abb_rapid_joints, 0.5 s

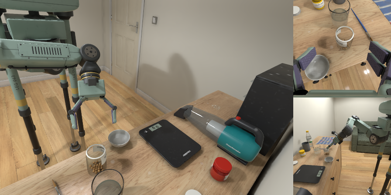R joints 57 108 -77 142 -112 96 105, 665 31 129, 67 -23 -71, -33 -94 0, 110. Torso joints 592. Camera 1055 -126 482, -63 60 -50, 64 76 11
MoveAbsJ [57.2,108.0,-76.9,141.5,-112.2,95.7,104.8], vmax, fine, tool0;
g_MoveTo 109.9;
Set_torso [592.4];

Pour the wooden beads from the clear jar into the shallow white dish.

MoveAbsJ [51.0,107.4,-98.1,142.5,-138.2,98.3,117.3], vmax, fine, tool0;
